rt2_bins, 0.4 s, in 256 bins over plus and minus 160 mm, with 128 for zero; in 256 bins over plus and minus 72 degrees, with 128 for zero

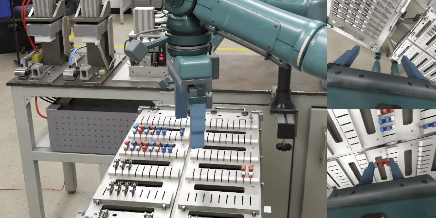R 415 -289 888, 0 -1 -100, -32 -95 1, 39. L 530 174 1118, 0 0 -100, 0 -100 0, 110. Base. Camera 681 889 1432, -14 -92 -37, -99 16 -2

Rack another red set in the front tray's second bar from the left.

0 97 206 121 128 128 128 254 128 128 128 128 128 128 0 128 128 128
